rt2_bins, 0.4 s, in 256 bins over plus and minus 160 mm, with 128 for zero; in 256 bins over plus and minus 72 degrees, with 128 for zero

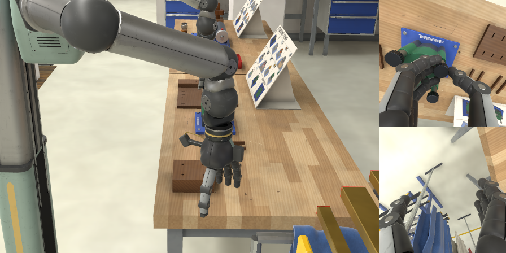R 477 -413 191, 1 2 -100, 43 90 3, 122, tips 0 -71 144, 23 69 147, 0 69 147, -23 69 147. L 468 451 150, 0 0 -100, -19 98 0, 22, tips 0 17 144, 23 -11 144, 0 -22 147, -23 -11 144. Base. Camera 416 -1407 806, 0 91 -41, 100 1 1

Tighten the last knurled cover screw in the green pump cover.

0 128 128 128 128 128 128 7 128 128 128 128 128 128 128 128 128 128 128 128 129 128 128 128 128 44 241 128 129 129 128 128 128 128 129 128 128 128 128 128 128 128
